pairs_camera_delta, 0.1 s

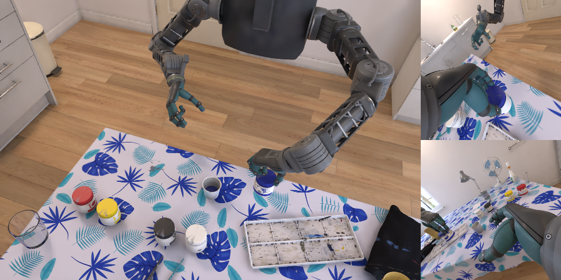R -63 -84 1136, 69 72 -5, -64 57 -52, 80, tips 15 -1 124, 24 94 126, 6 94 125, -10 41 66. L 162 104 964, -2 67 74, 76 49 -43, 50, tips 16 -11 124, 25 -76 126, 7 -76 125, -10 -44 56. Base. Camera 919, 2 -67 -74

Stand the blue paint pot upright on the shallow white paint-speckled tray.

R: position x=+0 y=+0 z=+0 index index_x=+0 index_y=+1 index_z=+0 middle middle_x=+0 middle_y=+1 middle_z=+0 ring ring_x=+0 ring_y=+0 ring_z=+0 | L: position x=+21 y=+24 z=-21 rotation rx=+0.0 ry=-10.9 rz=-11.7 grip=-15 thumb thumb_x=+4 thumb_y=-47 thumb_z=-15 index index_x=-3 index_y=+25 index_z=-7 middle middle_x=-1 middle_y=+21 middle_z=-8 ring ring_x=+0 ring_y=+0 ring_z=+0 | base forward=+0 left=+0 turn_left=+0.0
